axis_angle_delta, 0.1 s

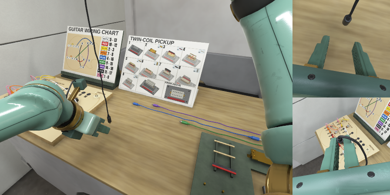R 546 -137 488, 91 10 -41, 11 -99 0, 10. L 516 -136 91, 26 -51 -82, -89 -45 0, 41. Base. Head -38 34. Camera 175 -55 420, 65 -51 -56, -62 -79 0

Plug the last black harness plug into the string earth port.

right position: 0.0 0.0 0.0; gripper: 0.0
left position: 0.3 -0.6 0.0; rotation: 0.01 0.14 -0.99 0.3; gripper: 3.8
head: 0.1 0.0
